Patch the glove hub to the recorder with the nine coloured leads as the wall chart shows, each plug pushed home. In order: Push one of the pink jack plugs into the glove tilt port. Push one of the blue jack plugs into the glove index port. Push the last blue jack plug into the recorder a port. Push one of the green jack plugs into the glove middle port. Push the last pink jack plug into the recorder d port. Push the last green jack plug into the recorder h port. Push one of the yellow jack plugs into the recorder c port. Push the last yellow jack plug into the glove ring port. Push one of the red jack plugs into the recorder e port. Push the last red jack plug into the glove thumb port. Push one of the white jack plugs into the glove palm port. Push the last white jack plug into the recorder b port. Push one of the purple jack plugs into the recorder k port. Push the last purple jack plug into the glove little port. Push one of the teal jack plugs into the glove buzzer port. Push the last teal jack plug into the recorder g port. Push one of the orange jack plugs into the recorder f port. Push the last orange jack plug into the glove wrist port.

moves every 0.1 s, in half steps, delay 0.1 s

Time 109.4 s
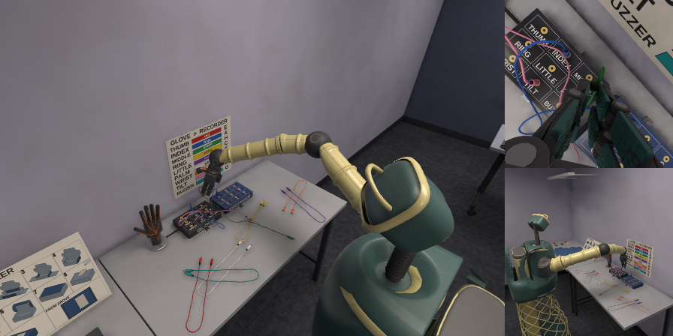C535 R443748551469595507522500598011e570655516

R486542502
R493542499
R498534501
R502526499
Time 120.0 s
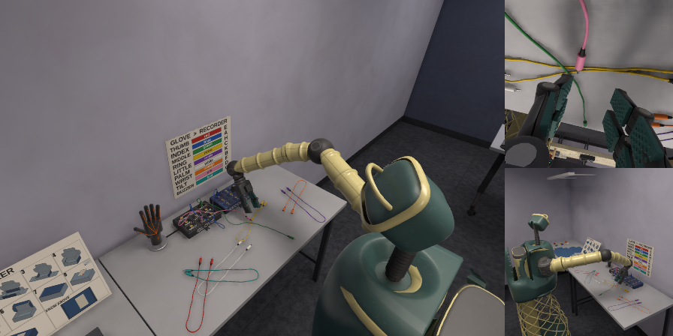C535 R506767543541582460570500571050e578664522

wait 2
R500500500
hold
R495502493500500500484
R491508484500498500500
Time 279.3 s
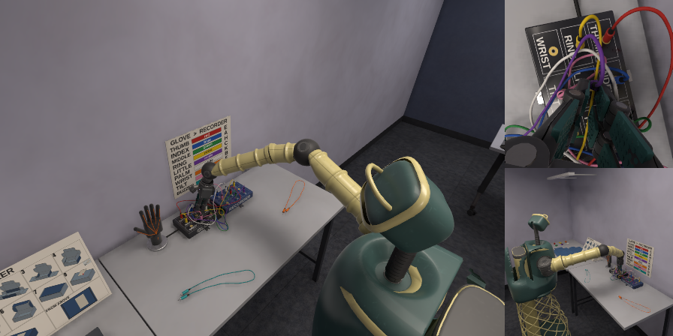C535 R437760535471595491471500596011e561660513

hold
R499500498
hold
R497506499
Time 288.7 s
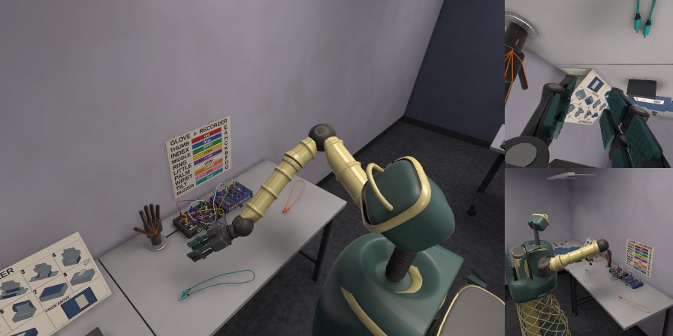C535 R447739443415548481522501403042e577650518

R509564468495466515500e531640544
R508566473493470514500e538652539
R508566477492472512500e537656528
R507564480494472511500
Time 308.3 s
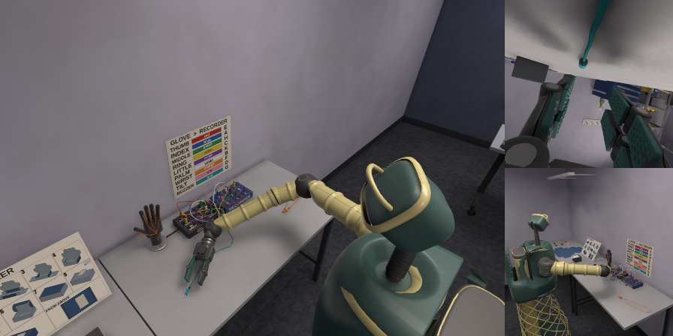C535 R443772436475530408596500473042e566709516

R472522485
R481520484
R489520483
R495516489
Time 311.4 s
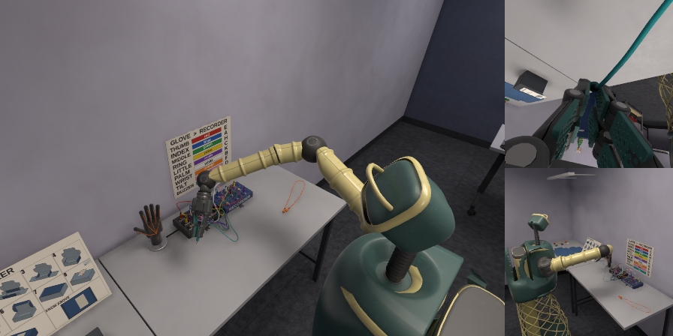C535 R449732471490573432599501486011e569654516

R524502594531492496500e505462491
R525502593531492496500e505462491
R525504593531492496500e505466491
R525504593531492496500e506470493
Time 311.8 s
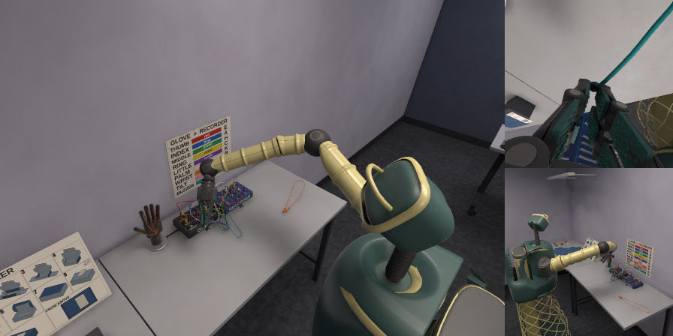C535 R454733491495586450600501491011e571646514

R526506595531492496500e506474493
R524504596532492498500e508472492
R526506595532492498500e508474492
R526504595532492498500e508476494
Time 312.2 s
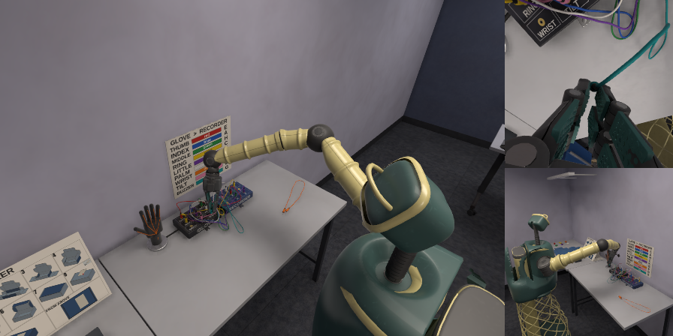C535 R460734512499595470600500497011e573641513

R526506595530492499500e509480496
R527508597530492500500e510482498
R527508597530492500500e512484497
R527508593530492500500e510486498
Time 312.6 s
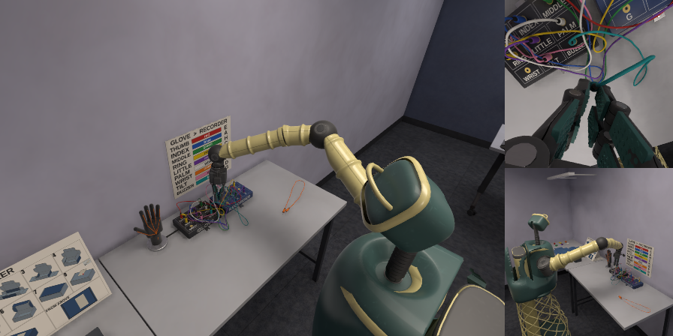C535 R465735534500600492600500503011e576637513

R525512587530492500500e508488499
R521528571531492502500e501490497
R517546551531492502500e495492493
R510562530529492501500e485498491
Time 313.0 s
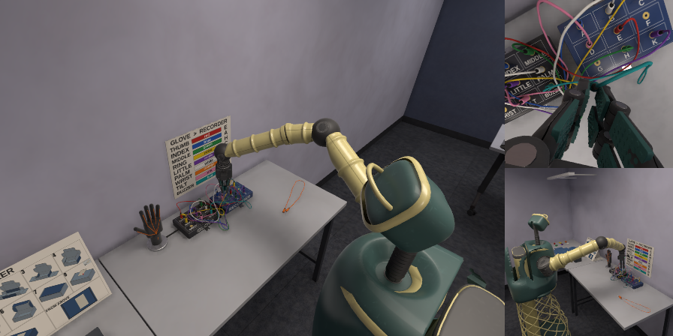C535 R470740551498599514600500508011e577635512

R506572515527494502500e477502490
R504574505518496501500e476512495
R502566499507498501500e478522500
R499546498e486522502
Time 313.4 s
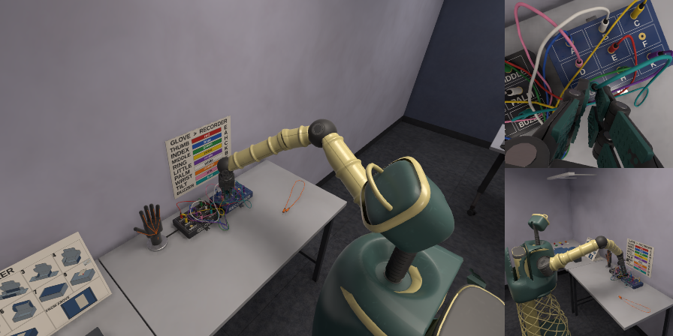C535 R472755555497596529599500512011e572638511

R499528498e492514501
R499512498e496506500
Re498502501
hold
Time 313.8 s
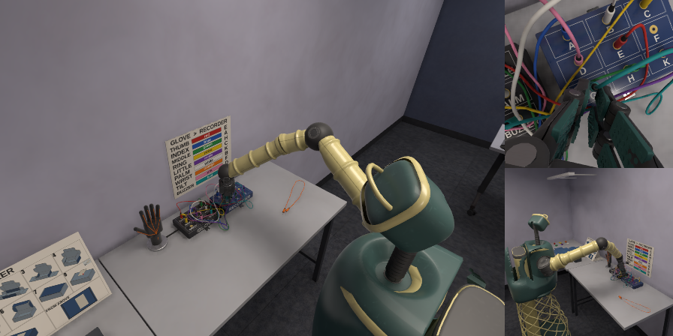C535 R471760554496596529599500512011e571640512

hold
R501506497
R501510497
R499512498502500499500
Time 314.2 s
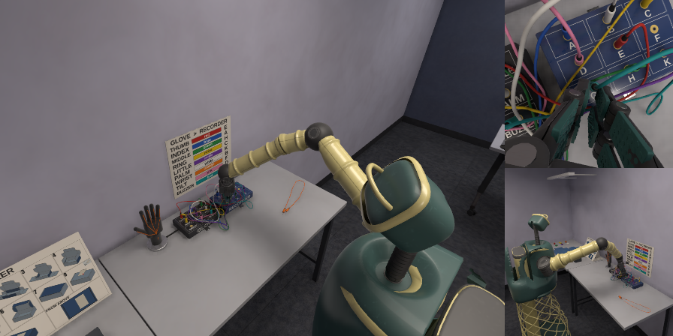C535 R472761554496596529599500512011e570640512

R500510500
R500510500
R500508500
R501508497
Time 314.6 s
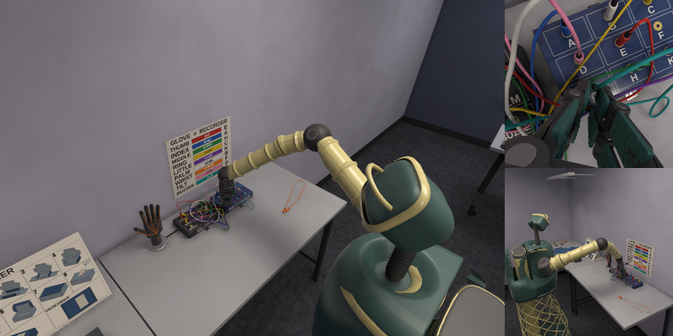C535 R471763554496595530599500512011e569641511

R499506498
R500504500
hold
hold
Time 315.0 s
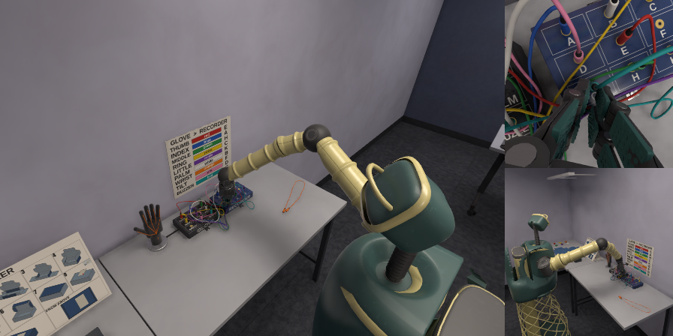C535 R472764554497595530599500512011e569642511

hold
R499508498
R499516498
R500520500
R500520500e500516506
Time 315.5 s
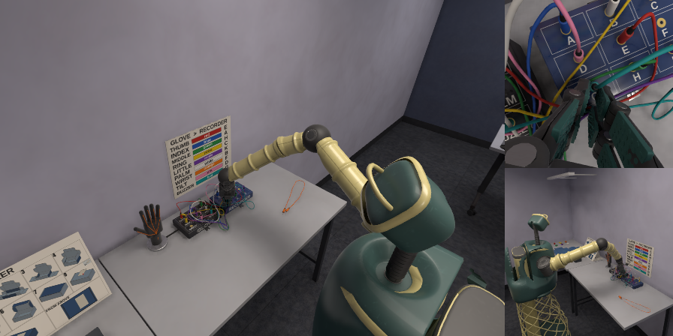C535 R472766554496595531599500512011e568642511

R500522500
R500522500
R500518500
R500516500
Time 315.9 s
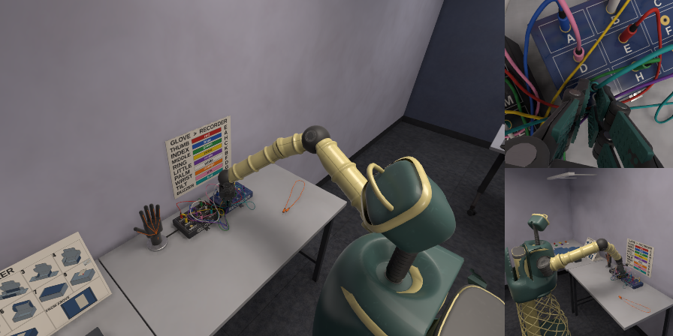C535 R472767554496595531599500512011e568643512

R500508500
R500498500
R500496500
hold
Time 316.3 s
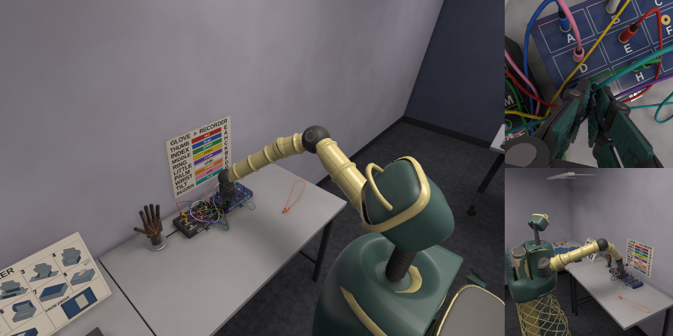C535 R472767554497596529599500512011e568643512

hold
R500496500
R500496500500500500514
R500496500500500500511
R500496500503500501500
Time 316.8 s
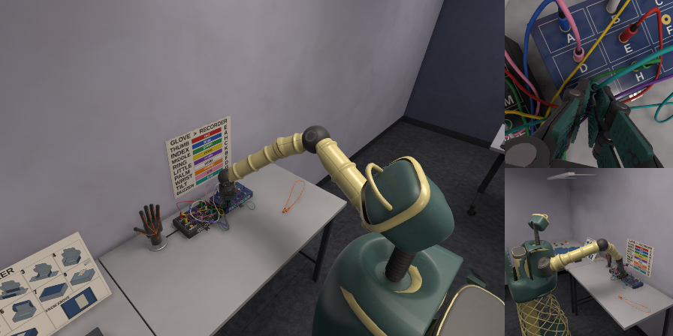C535 R472767554497596529599500512014e569643512

hold
R497500499
R499488498
R499472498
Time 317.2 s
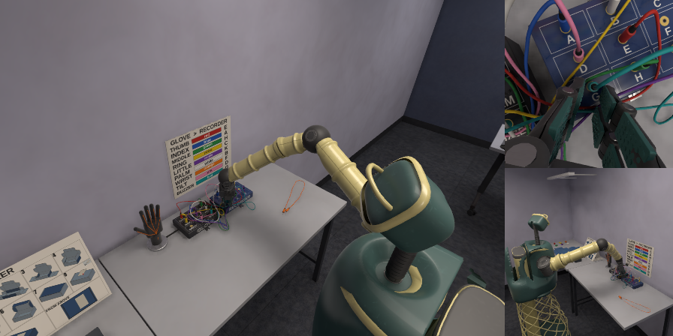C535 R472766554496595530599500512022e569642511

R500446500e517476499
R500426500e523468499
R502414499496502500500e527464498
R504418500488504498512e529472501
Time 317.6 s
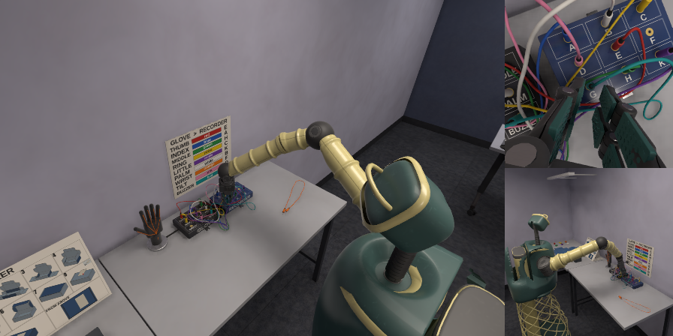C535 R472753554496595530599500512022e574635511

R514430503480510498500e538490513
R530450505471514497500
R550470505467516498500
R565486506465516499500
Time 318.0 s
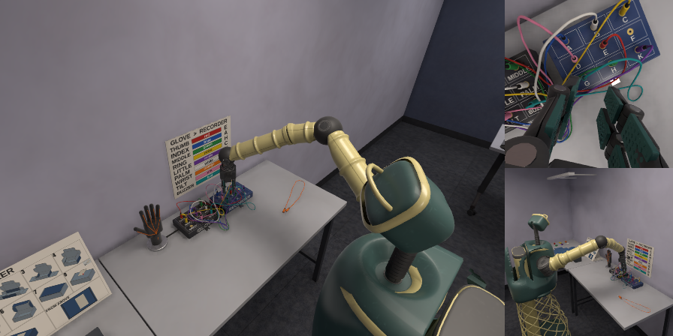C535 R477739555499599513600500504034e584634515

R576492506463516500500
R581494508464518502500e582532537
R584496509465518504500e588534535
R586496508465516504500e586532530
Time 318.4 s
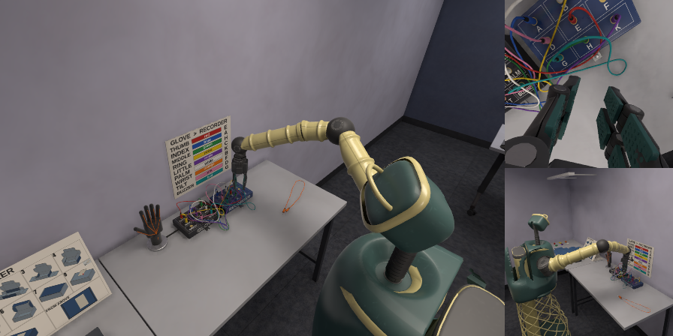C535 R493737557498599487600501491034e601640523

R585496506463516504500e584534526
R585496506463518504508e585538523
R586496510466516506500e586542521
R586496510464516508500
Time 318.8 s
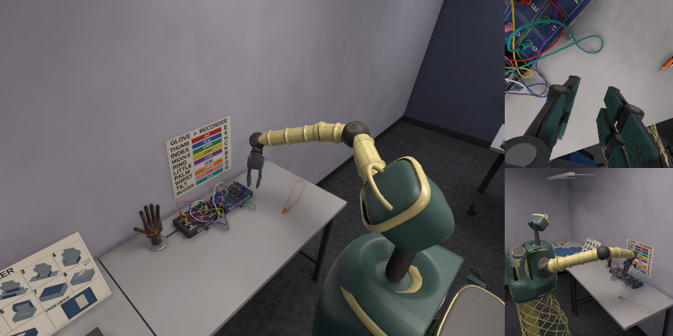C535 R512735559491592462598501478039e621647528

R586498510465518510500
R588500509465518510500
R590508508465516510500
R588518509466516512500
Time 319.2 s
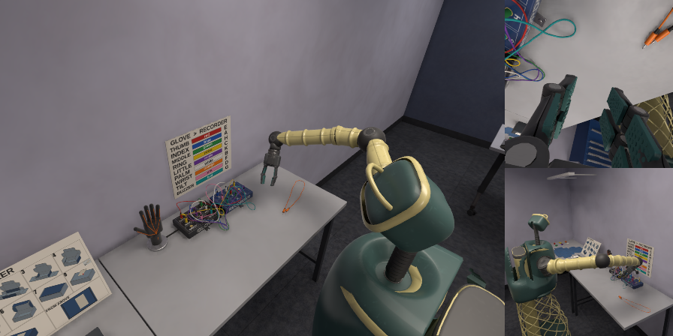C535 R531735561478579442594501466042e640656529

R586536508467516514500e579566502
R586552508469516515500
R586564508471516514500
R581568508471514514500
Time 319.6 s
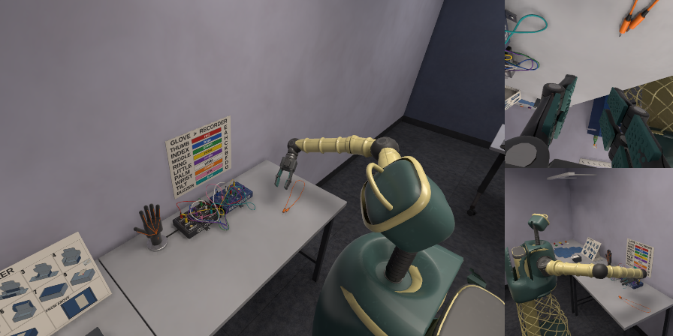C535 R550744564463560429589501454042e657669529

R576572506472516516500
R570572506472516516500
R556570505476514516500
R538566504480512515500
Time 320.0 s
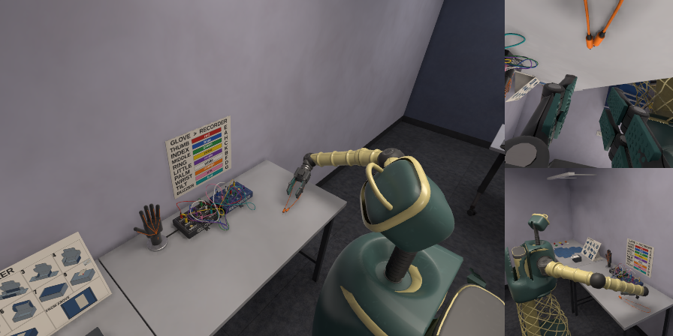C535 R567760566449539423583500445042e664683528

R518546501488508507500e498540501
R505526496e498522501
R498508494500500500500
R496500495
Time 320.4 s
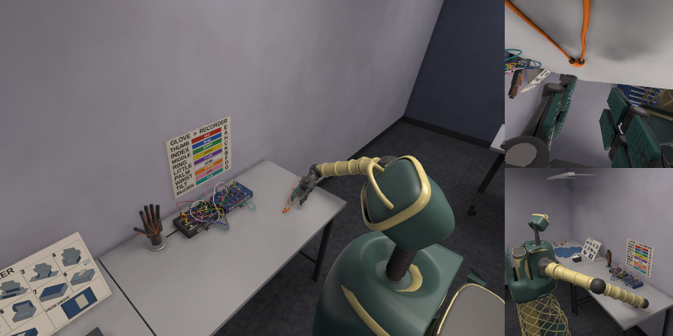C535 R571769566443530423580500441042e664688528

R494498496
hold
hold
hold
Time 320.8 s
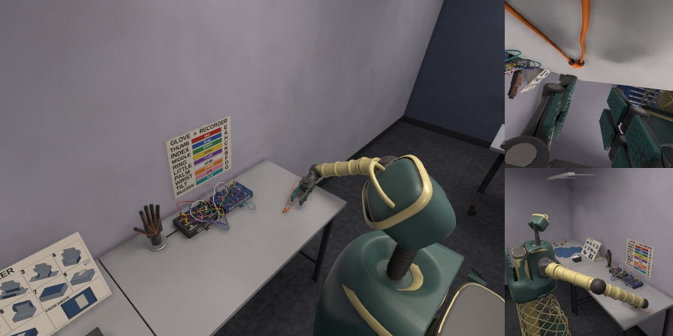C535 R570769566443530423581500441042e663688528

hold
R501500497
hold
hold
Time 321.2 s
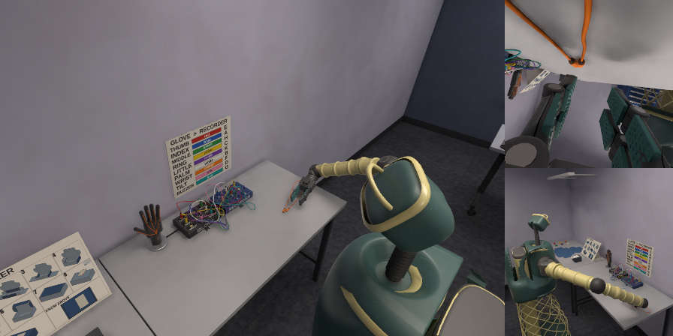C535 R570769565443530423581500441042e663688528

hold
hold
R485504491500502500486
R472510485500504500500
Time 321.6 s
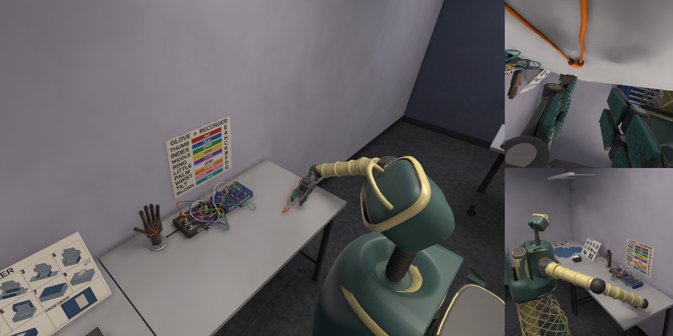C535 R569770565443530424580500440036e663688528

R469514482502506499500
R472516485502506499500
R483518490500504500500
R495520498
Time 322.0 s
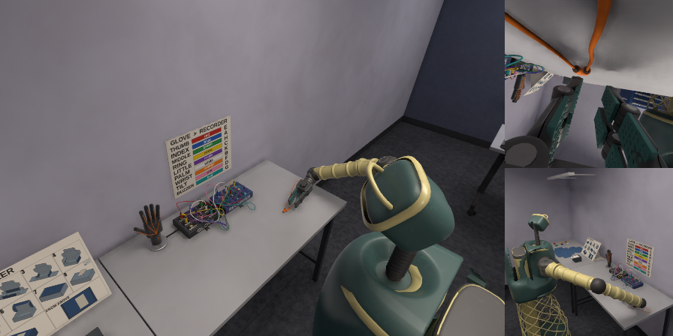C535 R564773563441530425578500438028e662689529

R501518502
R500512500500500500504
R491504493
R479500487
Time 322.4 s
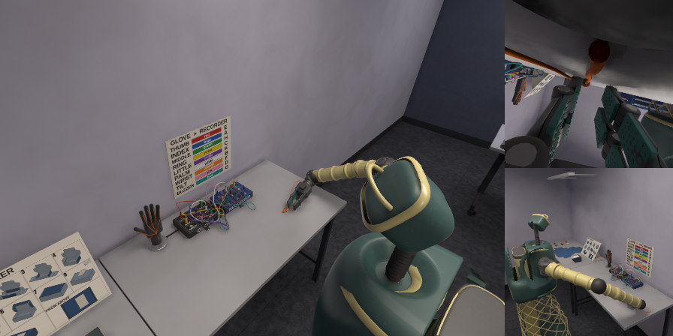C535 R563776563440530426578500437031e660691529

R476500484
R479500481
R486502486
R496506495
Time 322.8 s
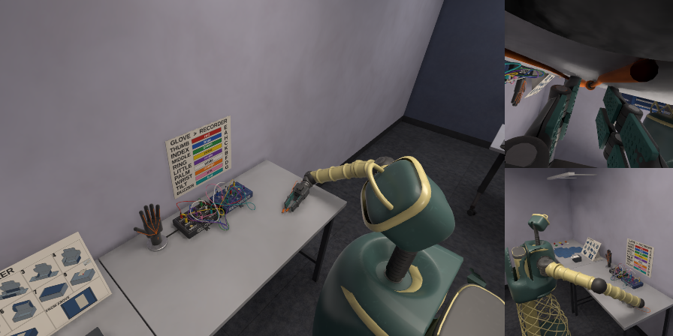C535 R559776560440530426578500437032e659690529

hold
R500506500
hold
hold
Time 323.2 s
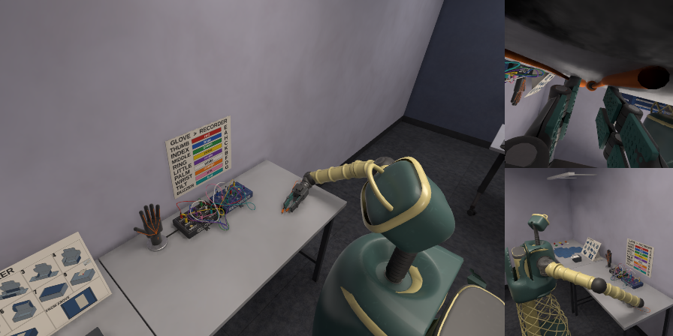C535 R559777559440529426578501437032e659690529

R498502501
R496498502
R496500502
R496502500
R497502499
